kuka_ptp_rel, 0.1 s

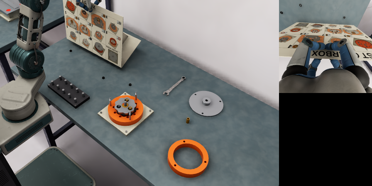R joints -30 27 17 65 -3 93 -45, 614 109 1156, 8 0 -100, 62 78 5, 7, tips 0 -14 152, 12 0 152, 0 12 152, -12 0 152. Torso joints 591. Base. Camera -260 -983 1966, 52 45 -72, 66 -75 0

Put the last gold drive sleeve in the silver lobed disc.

PTP_REL {A1 -3.10, A2 4.70, A3 0.59, A4 0.20, A5 -3.47, A6 -1.12, A7 3.05}
GRIP(0.0)
SET_index({index_x -0.1, index_y 1.0, index_z -0.2})
SET_ring({ring_x 0.0, ring_y 1.0, ring_z 0.0})
